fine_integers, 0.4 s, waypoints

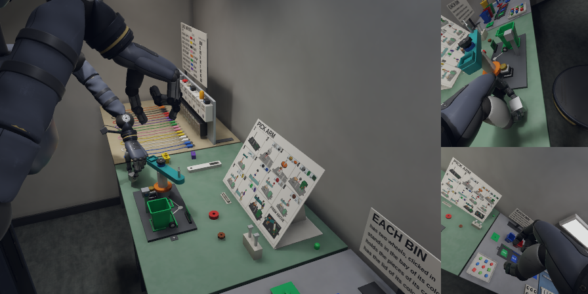R 421 -300 557, 0 0 -100, 98 19 0, 23, tips 14 21 124, 15 74 125, 6 43 74, -10 40 66, -21 39 59. L 295 325 51, -17 -12 -98, -57 82 0, 9, tips 15 -31 124, 15 -66 125, 7 -44 65, -10 -41 58, -21 -40 53. Base. Camera 426 -872 788, 17 87 -47, 98 -18 1
42096,-29990,55673,-19946,-24255,-17,2276,1448,2072,12414,1476,7363,12507,636,4333,7402,-983,3992,6572,-2107,3870,5926,29495,32524,5099,8717,-28088,885,937,1465,-3076,12427,1531,-6625,12508,658,-4402,6529,-960,-4065,5803,-2120,-4030,5281,0,0,0

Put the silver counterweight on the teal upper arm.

42063,-30044,55630,-19946,-24256,-29,2317,1457,2058,12415,1475,7332,12506,630,4368,7344,-991,4094,6518,-2078,3860,5923,30867,31640,13698,8506,-28131,866,0,1664,-4776,11927,1765,-4969,12020,658,-4506,6255,-1057,-4197,5615,-2113,-4123,5132,-13,0,7
